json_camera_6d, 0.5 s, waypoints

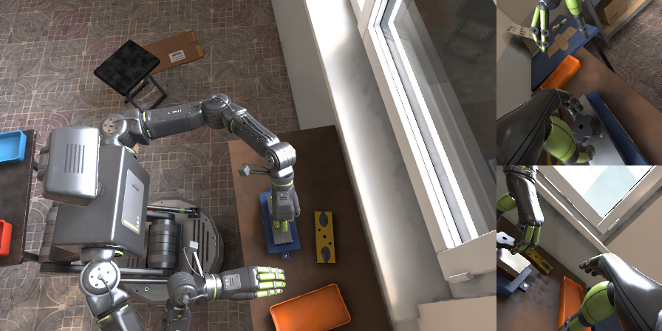R 34 303 965, 54 32 78, 83 -37 -42, 96, tips 15 -12 123, 21 106 124, 4 106 125, -13 107 122, -28 104 102. L 94 148 1093, 8 38 92, -7 -92 38, 61, tips 15 -9 124, 23 -84 125, 6 -84 125, -10 -40 66, -21 -39 60. Base. Camera 1158, -7 -39 -92
{"right": {"position": [0.034, 0.303, 0.965], "rotation": [-0.150, -0.872, 0.465, 0.830, -0.367, -0.420], "gripper": 0.096, "thumb": [0.015, -0.012, 0.123], "index": [0.021, 0.106, 0.124], "middle": [0.004, 0.106, 0.125], "ring": [-0.013, 0.107, 0.122], "little": [-0.028, 0.104, 0.102]}, "left": {"position": [0.094, 0.148, 1.093], "rotation": [-0.994, 0.099, 0.050, -0.073, -0.921, 0.383], "gripper": 0.061, "thumb": [0.015, -0.009, 0.124], "index": [0.023, -0.084, 0.125], "middle": [0.006, -0.084, 0.125], "ring": [-0.010, -0.040, 0.066], "little": [-0.021, -0.039, 0.060]}, "base": [0.000, 0.000, 0.000]}

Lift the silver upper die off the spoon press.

{"right": {"position": [0.034, 0.302, 0.966], "rotation": [-0.149, -0.873, 0.465, 0.831, -0.365, -0.421], "gripper": 0.096, "thumb": [0.015, -0.012, 0.123], "index": [0.021, 0.106, 0.124], "middle": [0.004, 0.106, 0.125], "ring": [-0.013, 0.107, 0.122], "little": [-0.028, 0.104, 0.102]}, "left": {"position": [0.094, 0.148, 1.093], "rotation": [-0.994, 0.101, 0.050, -0.074, -0.920, 0.385], "gripper": 0.047, "thumb": [0.015, -0.016, 0.124], "index": [0.023, -0.077, 0.125], "middle": [0.006, -0.077, 0.125], "ring": [-0.010, -0.041, 0.065], "little": [-0.022, -0.039, 0.059]}, "base": [0.000, 0.000, 0.000]}
